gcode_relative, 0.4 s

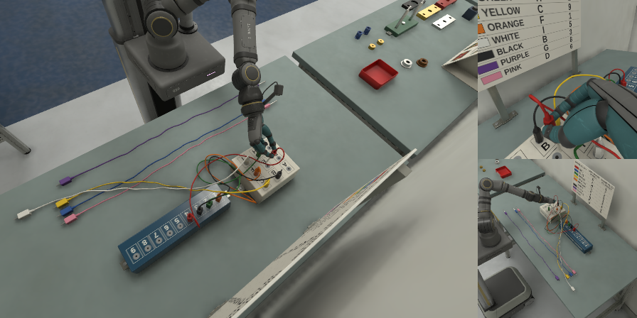R 619 10 154, 71 31 -64, 40 -92 -1, 2, tips 12 29 104, 13 50 105, 6 38 53. Base. Camera 804 -329 747, -33 36 -87, 62 78 10

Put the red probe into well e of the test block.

G91 G1 X0.2 Y1.1 Z-11.8 A1.6 B-5.8 C0.0 S0.0
